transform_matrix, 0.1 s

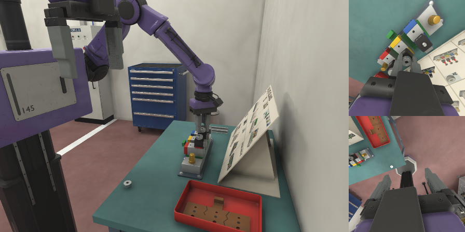R 478 -105 424, 0 0 -100, 0 -100 0, 94. L 507 360 126, 0 0 -100, 70 71 0, 25. Base. Camera 773 -366 468, -44 82 -35, 88 47 -2
right matrix: 1.000 -0.001 0.001 0.478 -0.001 -1.000 0.000 -0.105 0.001 0.000 -1.000 0.424; gripper: 0.094
left matrix: -0.711 0.703 -0.003 0.507 0.703 0.711 0.004 0.360 0.005 0.001 -1.000 0.126; gripper: 0.025
base: 0.000 0.000 0.000

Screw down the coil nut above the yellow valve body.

left matrix: -0.170 0.985 -0.001 0.506 0.985 0.170 0.005 0.360 0.005 0.000 -1.000 0.124; gripper: 0.019
